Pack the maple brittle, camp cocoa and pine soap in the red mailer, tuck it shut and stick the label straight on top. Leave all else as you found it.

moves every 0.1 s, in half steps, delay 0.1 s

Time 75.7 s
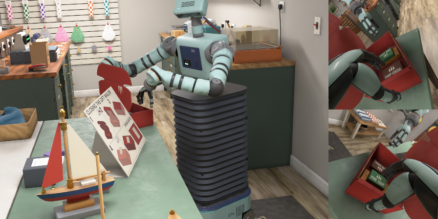C515 R433631832514599496539490408063t513501605i517577606m503578605e448611921 L471631774501599515571509431063t513498604i518423605m504423605e560606745

R476486519495528480500 L507486470519470498500
R475486517495528480500 L506484471521470497500
R475486517495530480500 L505484469521472497500
R473488518496530482500 L505486469519472498500
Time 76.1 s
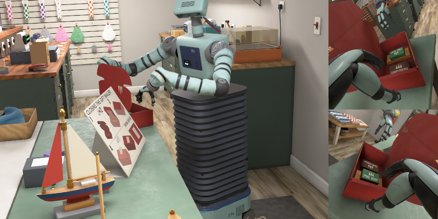C515 R427626836529595486513482403063t513501605i517577606m503578605e449610928 L472627767498595531586517453063t513498604i518423605m504423605e567606744

R474488519494530483500 L507486472519472498500
R478486519493530481500 L508486471519470498500
R480486519495530480500 L508484471519470498500
R480488519495530480500 L508484471521472497500
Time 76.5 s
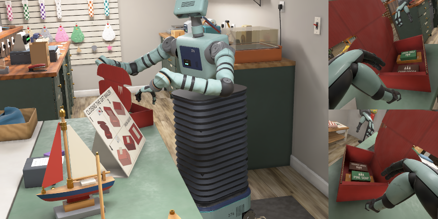C515 R421623839538589475488478403063t513501605i517577606m503578605e450610933 L472623761492589544595520475063t513498604i518423605m504423605e573605743

R478488519495530480500 L507486470521472497500
R476488519495530480500 L506486471519470498500e483510506
R476488514495530480500 L502488472519470498500
R477488511496530482500 L498490474519472498500
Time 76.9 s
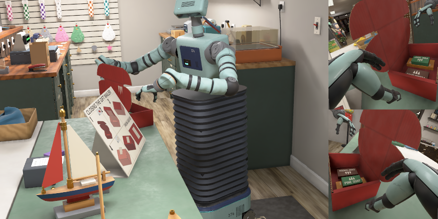C515 R416621842544583465466479408063t513501605i517577606m503578606e451610937 L473620755485583553598520496063t513498604i518423605m504423605e577605742

R475492503496530482500 L493492477519472498500
R473494495493530481500 L489494478519470498500
R474494493493530481500 L485496478521470497500
R473494491495530480500 L482494482521470497500
